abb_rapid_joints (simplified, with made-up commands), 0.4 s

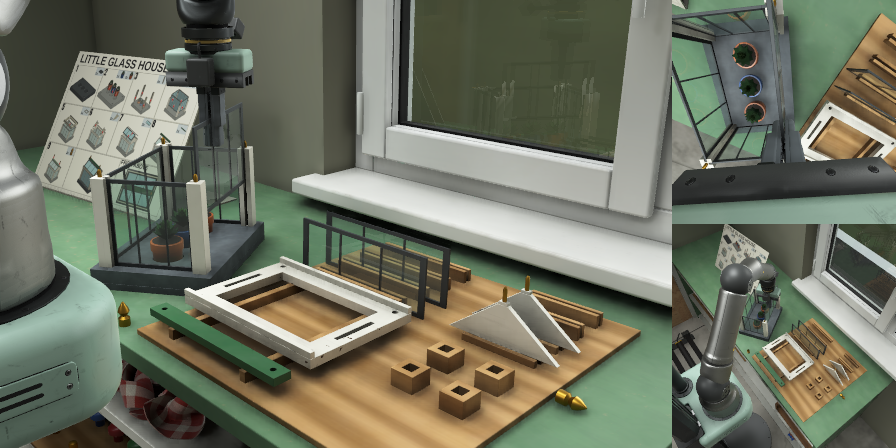R joints -27 35 9 99 -7 47 5, 486 294 985, 0 0 -100, 56 -83 0, 2. Torso joints 588. Camera -117 -582 1209, 66 68 -32, 72 -69 0
MoveAbsJ [-26.6,35.1,9.2,98.7,-7.3,46.9,4.8], v10, fine, tool0;
g_MoveTo 2.4;
Set_torso [587.6];

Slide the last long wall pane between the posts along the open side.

MoveAbsJ [-27.2,40.6,8.2,99.5,-8.4,40.6,5.6], v150, fine, tool0;
g_MoveTo 0.4;
